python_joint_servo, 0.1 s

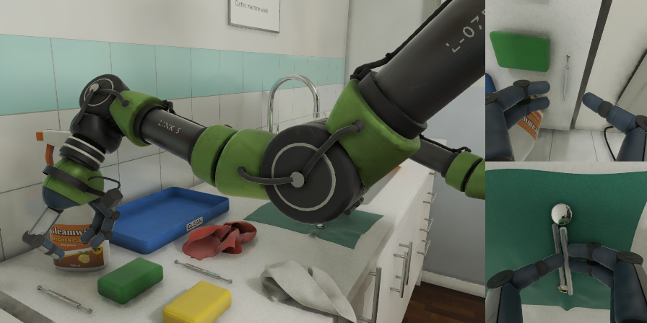R joints 18 -5 110 15 -65 159, 492 -328 17, 5 0 -100, -100 -3 -5, 4, tips 0 -11 128, 12 10 130, -12 10 130. L joints -1 35 69 -40 -97 -91, 700 280 101, 14 0 -99, -5 100 -1, 40, tips 0 29 129, 12 -28 131, -12 -28 131. Torso joints 729. Base. Camera 184 599 381, 53 -81 -24, -84 -55 1
right.servo_j([0.321, -0.086, 1.923, 0.258, -1.131, 2.771])
right.gripper.move(0.004)
right.move_thumb(0.000, -0.011, 0.128)
right.move_index(0.012, 0.010, 0.130)
right.move_middle(-0.012, 0.010, 0.130)
left.servo_j([-0.019, 0.618, 1.198, -0.703, -1.692, -1.587])
left.gripper.move(0.040)
left.move_thumb(0.000, 0.029, 0.129)
left.move_index(0.012, -0.028, 0.131)
left.move_middle(-0.012, -0.028, 0.131)
torso.move(0.729)
base.move(0.000, 0.000, 0.000)

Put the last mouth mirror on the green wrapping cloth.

right.servo_j([0.318, -0.085, 1.912, 0.257, -1.121, 2.770])
right.gripper.move(0.000)
right.move_thumb(0.000, -0.008, 0.126)
right.move_index(0.012, 0.008, 0.129)
right.move_middle(-0.012, 0.008, 0.128)
